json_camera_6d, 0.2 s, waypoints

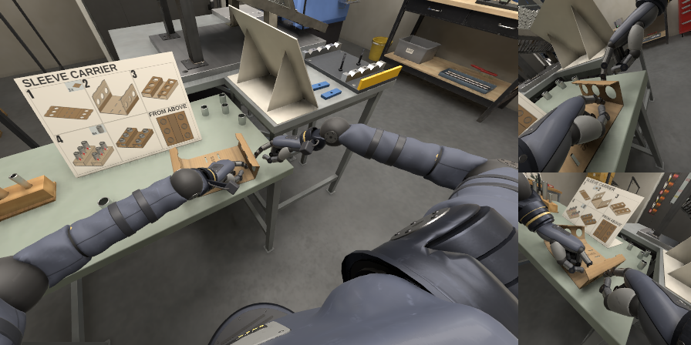R 45 -22 666, -30 70 65, -75 -59 30, 0, tips 33 78 95, 31 111 121, 6 41 64, -10 37 59, -22 37 54. L -74 36 673, 26 50 83, -25 86 -44, 0, tips 33 -78 95, 29 -112 120, 5 -40 64, -10 -38 59, -22 -37 55. Base. Camera 533, 0 -64 -77
{"right": {"position": [0.045, -0.022, 0.666], "rotation": [-0.591, 0.394, -0.704, -0.749, -0.593, 0.296], "gripper": 0.000, "thumb": [0.033, 0.078, 0.095], "index": [0.031, 0.111, 0.121], "middle": [0.006, 0.041, 0.064], "ring": [-0.010, 0.037, 0.059], "little": [-0.022, 0.037, 0.054]}, "left": {"position": [-0.074, 0.036, 0.673], "rotation": [0.932, 0.096, -0.350, -0.254, 0.861, -0.441], "gripper": 0.000, "thumb": [0.033, -0.078, 0.095], "index": [0.029, -0.112, 0.120], "middle": [0.005, -0.040, 0.064], "ring": [-0.010, -0.038, 0.059], "little": [-0.022, -0.037, 0.055]}, "base": [0.000, 0.000, 0.000]}

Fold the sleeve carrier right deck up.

{"right": {"position": [0.064, -0.021, 0.681], "rotation": [-0.593, 0.360, -0.720, -0.732, -0.615, 0.295], "gripper": 0.000, "thumb": [0.033, 0.078, 0.095], "index": [0.031, 0.113, 0.120], "middle": [0.006, 0.041, 0.064], "ring": [-0.010, 0.038, 0.058], "little": [-0.022, 0.037, 0.054]}, "left": {"position": [-0.077, 0.039, 0.672], "rotation": [0.937, 0.091, -0.336, -0.255, 0.838, -0.482], "gripper": 0.000, "thumb": [0.033, -0.078, 0.094], "index": [0.024, -0.087, 0.126], "middle": [0.005, -0.040, 0.064], "ring": [-0.010, -0.037, 0.059], "little": [-0.022, -0.037, 0.055]}, "base": [0.000, 0.000, 0.000]}
